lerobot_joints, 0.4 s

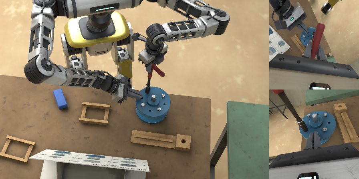R joints 93 17 -135 115 -25 -26 114, 357 83 896, 25 80 -55, 95 -30 0, 3. L joints 89 42 -74 124 98 -103 -71, 338 131 1063, 1 -1 -100, -43 90 -1, 17. Torso joints 449. Base. Camera 1249 -288 2466, -50 20 -84, 28 96 6
{"right_j1.pos": 92.5, "right_j2.pos": 17.2, "right_j3.pos": -134.5, "right_j4.pos": 114.8, "right_j5.pos": -24.8, "right_j6.pos": -25.8, "right_j7.pos": 114.3, "right_grip.pos": 3, "left_j1.pos": 88.9, "left_j2.pos": 42.2, "left_j3.pos": -74.0, "left_j4.pos": 124.4, "left_j5.pos": 97.8, "left_j6.pos": -102.7, "left_j7.pos": -71.3, "left_grip.pos": 16, "t1.pos": 449.0, "forward.pos": 0.0, "left.pos": 0.0, "turn_left.pos": 0.0}

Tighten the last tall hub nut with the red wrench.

{"right_j1.pos": 93.0, "right_j2.pos": 16.6, "right_j3.pos": -135.0, "right_j4.pos": 114.7, "right_j5.pos": -23.9, "right_j6.pos": -25.5, "right_j7.pos": 114.3, "right_grip.pos": 6, "left_j1.pos": 92.2, "left_j2.pos": 42.2, "left_j3.pos": -77.0, "left_j4.pos": 124.0, "left_j5.pos": 99.3, "left_j6.pos": -101.0, "left_j7.pos": -87.3, "left_grip.pos": 0, "t1.pos": 445.8, "forward.pos": 0.1, "left.pos": 0.0, "turn_left.pos": 0.0}
